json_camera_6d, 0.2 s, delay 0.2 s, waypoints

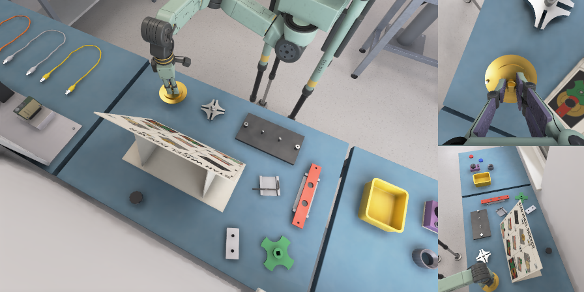R -183 -231 861, -1 40 92, 8 91 -40, 19. Base. Camera 776, 2 -40 -92
{"arm": {"position": [-0.183, -0.231, 0.861], "rotation": [0.997, -0.068, 0.045, 0.080, 0.913, -0.399], "gripper": 0.019}, "base": [0.000, 0.000, 0.000]}

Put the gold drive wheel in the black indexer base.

{"arm": {"position": [-0.095, -0.208, 0.817], "rotation": [0.941, -0.303, 0.150, 0.338, 0.864, -0.373], "gripper": 0.000}, "base": [-0.001, 0.000, 0.000]}
